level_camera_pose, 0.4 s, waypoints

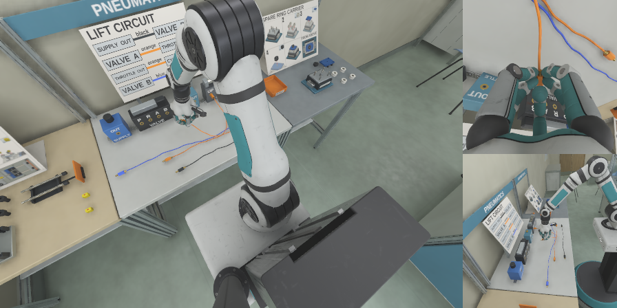R -211 679 557, -12 99 6, -99 -11 -13, 18, tips 0 -18 147, 18 -6 147, 9 8 146, 12 -17 93, -9 -5 145. Base. Camera 773, 0 87 49, 100 0 0
R447670389488599506401489487018t500500500i500500500m500500500r500500500l500500500 B500500500

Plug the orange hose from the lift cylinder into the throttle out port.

R462672405492599511405489531003t500499500i499500500m492493495r501500500l510505493
